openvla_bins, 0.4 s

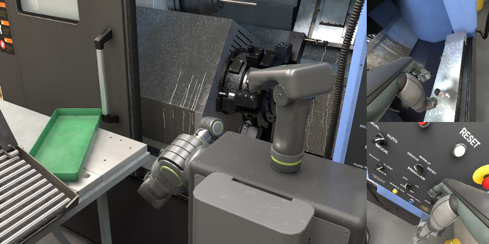R 672 70 890, 0 89 45, 55 -38 75, 114, tips 18 -13 147, 25 124 148, 5 125 149, -15 125 145, -33 123 122. L 219 207 1703, -1 87 49, -98 7 -16, 58, tips 18 -18 148, 25 -94 149, 5 -94 149, -15 -94 145, -32 -97 130. Camera 1754, 0 -89 -45

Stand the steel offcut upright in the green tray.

128 128 128 128 128 128 255 128 128 128 128 128 128 128 128 128 128 128 128 128 128 128 128 150 140 124 127 125 93 128 119 127 128 133 128 128 131 128 128 131 128 127 131 128
